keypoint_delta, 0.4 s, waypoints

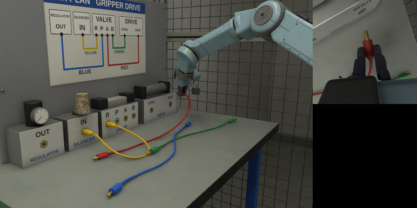R 99 209 1170, -12 85 51, 79 -22 57, 15. Base. Camera 324, 0 21 98, 100 0 0

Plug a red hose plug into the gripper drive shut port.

R507508525487492503455495494
